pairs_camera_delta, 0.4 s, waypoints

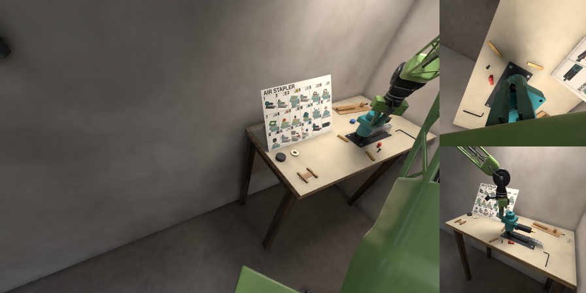R 714 -93 884, 0 71 71, -93 -26 27, 13. Base. Head 23 45. Camera 692, 0 -71 -71

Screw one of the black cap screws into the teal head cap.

position x=+12 y=-10 z=+11 rotation rx=-0.1 ry=-0.6 rz=-0.3 grip=-1 | base forward=+0 left=+0 turn_left=+0.1
